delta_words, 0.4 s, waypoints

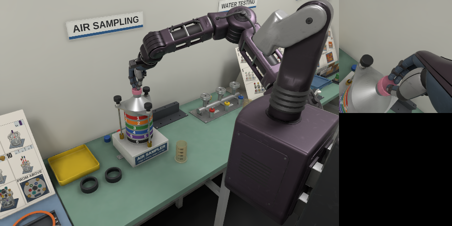R -111 416 820, -2 100 1, -60 -2 80, 8, tips 13 31 104, 20 51 105, 5 52 105, -9 34 56, -18 33 50. Base. Camera 1487, 1 54 84, 100 -1 0

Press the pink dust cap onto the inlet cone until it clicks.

R right 1 down 14 tipnear 1 tipright 1 open 12t499490502i501502501m500500501l500500500 B500500500
